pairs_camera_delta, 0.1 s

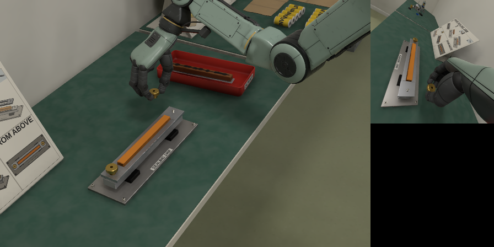R -81 -89 1412, 3 79 61, -85 35 -40, 21, tips 20 38 148, 31 77 149, 8 77 150, -14 52 67. Camera 1737, -4 -79 -61

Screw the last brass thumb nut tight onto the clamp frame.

position x=+18 y=+6 z=-10 rotation rx=-0.3 ry=+0.1 rz=-0.3 grip=-14 thumb thumb_x=+0 thumb_y=+7 thumb_z=-2 index index_x=-1 index_y=-2 index_z=+0 middle middle_x=+0 middle_y=-4 middle_z=-2 ring ring_x=+0 ring_y=+0 ring_z=+0
